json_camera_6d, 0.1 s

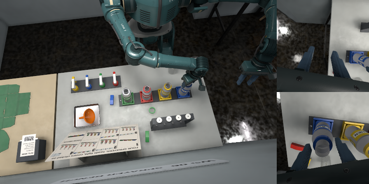R 285 -50 925, 1 34 94, -89 44 -14, 56. L 526 -48 804, 0 61 79, -100 -4 3, 40. Base. Camera 1021, -1 -34 -94
{"right": {"position": [0.285, -0.050, 0.925], "rotation": [0.459, 0.834, -0.307, -0.888, 0.436, -0.144], "gripper": 0.056}, "left": {"position": [0.526, -0.048, 0.804], "rotation": [-0.048, 0.790, -0.612, -0.999, -0.038, 0.029], "gripper": 0.040}, "base": [0.000, 0.000, 0.000]}

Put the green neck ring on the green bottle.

{"right": {"position": [0.285, -0.050, 0.925], "rotation": [0.459, 0.834, -0.307, -0.888, 0.436, -0.143], "gripper": 0.056}, "left": {"position": [0.526, -0.048, 0.804], "rotation": [-0.048, 0.790, -0.612, -0.999, -0.038, 0.029], "gripper": 0.040}, "base": [0.000, 0.000, 0.000]}
